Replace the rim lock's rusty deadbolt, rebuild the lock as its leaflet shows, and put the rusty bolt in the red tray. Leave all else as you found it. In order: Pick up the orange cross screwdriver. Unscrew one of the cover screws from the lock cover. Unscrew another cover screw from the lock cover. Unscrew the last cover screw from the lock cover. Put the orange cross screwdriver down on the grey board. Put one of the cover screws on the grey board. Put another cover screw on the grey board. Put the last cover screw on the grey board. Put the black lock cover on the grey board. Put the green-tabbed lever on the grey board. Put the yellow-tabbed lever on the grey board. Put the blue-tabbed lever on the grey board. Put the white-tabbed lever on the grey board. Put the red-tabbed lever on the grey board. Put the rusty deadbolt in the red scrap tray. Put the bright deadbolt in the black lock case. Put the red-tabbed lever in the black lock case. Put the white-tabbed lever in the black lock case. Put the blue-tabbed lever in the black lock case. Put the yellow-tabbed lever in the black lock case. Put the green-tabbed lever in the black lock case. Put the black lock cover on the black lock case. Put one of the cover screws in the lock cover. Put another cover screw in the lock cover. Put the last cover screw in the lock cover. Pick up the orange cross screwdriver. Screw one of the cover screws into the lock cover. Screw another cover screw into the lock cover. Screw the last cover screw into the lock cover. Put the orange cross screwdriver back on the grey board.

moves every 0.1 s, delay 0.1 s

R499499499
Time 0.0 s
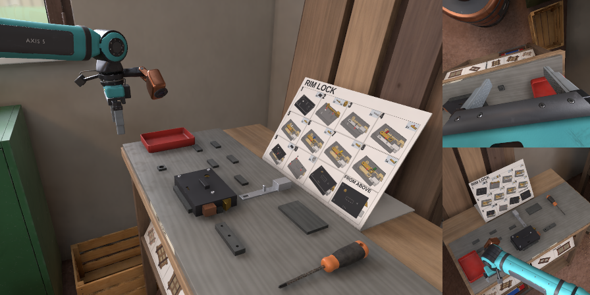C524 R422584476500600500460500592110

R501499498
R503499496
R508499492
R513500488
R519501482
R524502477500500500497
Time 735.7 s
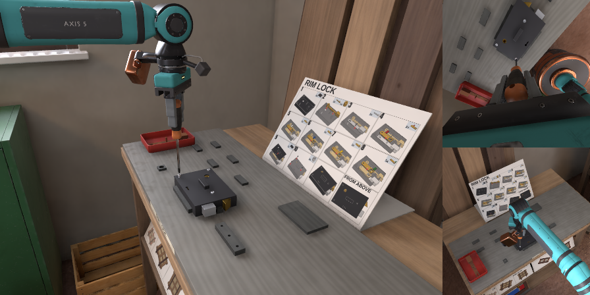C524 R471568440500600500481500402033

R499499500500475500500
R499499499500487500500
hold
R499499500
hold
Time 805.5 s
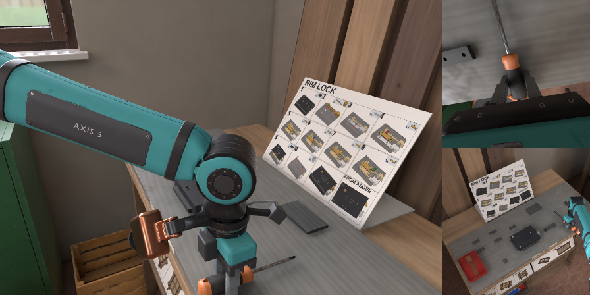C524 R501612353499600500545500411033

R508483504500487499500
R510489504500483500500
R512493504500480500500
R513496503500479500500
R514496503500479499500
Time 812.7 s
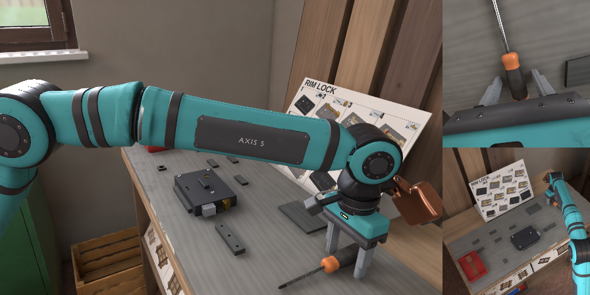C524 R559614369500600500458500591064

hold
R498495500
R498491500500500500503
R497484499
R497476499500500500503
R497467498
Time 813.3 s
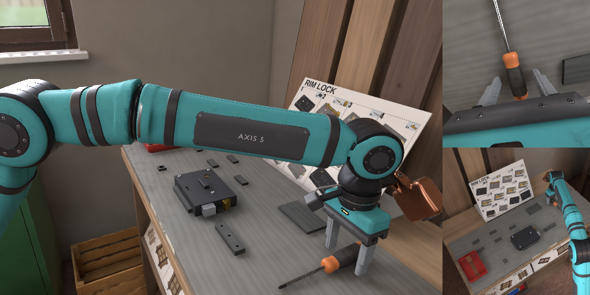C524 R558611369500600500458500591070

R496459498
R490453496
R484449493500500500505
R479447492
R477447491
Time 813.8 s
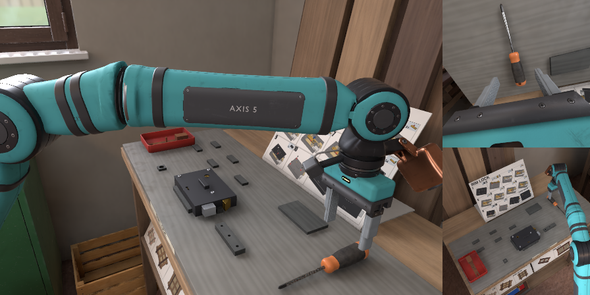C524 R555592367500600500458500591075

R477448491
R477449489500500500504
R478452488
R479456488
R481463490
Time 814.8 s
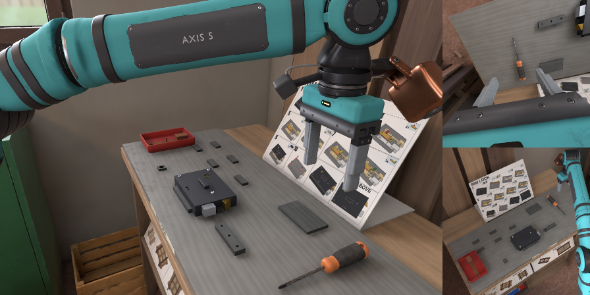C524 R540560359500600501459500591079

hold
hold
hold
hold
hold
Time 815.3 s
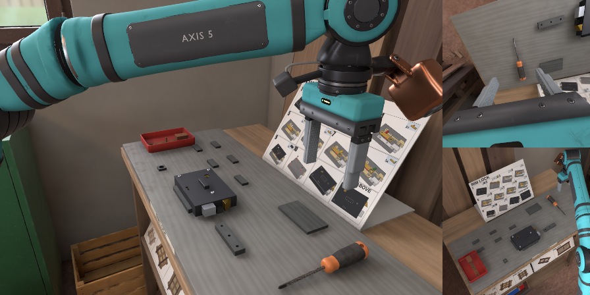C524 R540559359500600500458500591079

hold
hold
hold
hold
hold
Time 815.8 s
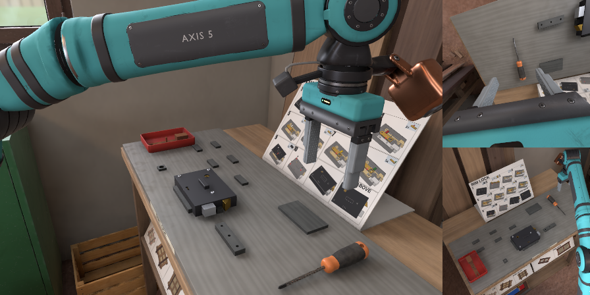C524 R540559359500600500458500591079

done
